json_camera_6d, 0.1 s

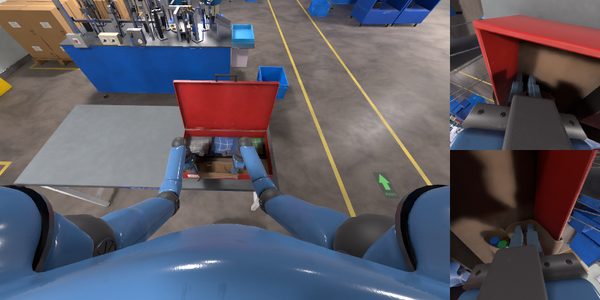R 52 138 912, -23 76 61, 11 64 -76, 13. L -181 137 913, 24 75 61, 9 -65 76, 13. Base. Head 0 58. Camera 1671, 0 -53 -85
{"right": {"position": [0.052, 0.138, 0.912], "rotation": [0.967, 0.111, 0.229, 0.106, 0.644, -0.757], "gripper": 0.013}, "left": {"position": [-0.181, 0.137, 0.913], "rotation": [-0.967, 0.124, 0.224, 0.092, -0.647, 0.757], "gripper": 0.013}, "base": [0.000, 0.000, 0.000], "head": [-0.001, 1.013]}

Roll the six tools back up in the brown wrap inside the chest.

{"right": {"position": [0.052, 0.140, 0.914], "rotation": [0.967, 0.110, 0.229, 0.107, 0.642, -0.759], "gripper": 0.013}, "left": {"position": [-0.181, 0.136, 0.914], "rotation": [-0.967, 0.124, 0.223, 0.092, -0.646, 0.757], "gripper": 0.013}, "base": [0.000, 0.000, 0.000], "head": [0.000, 1.013]}
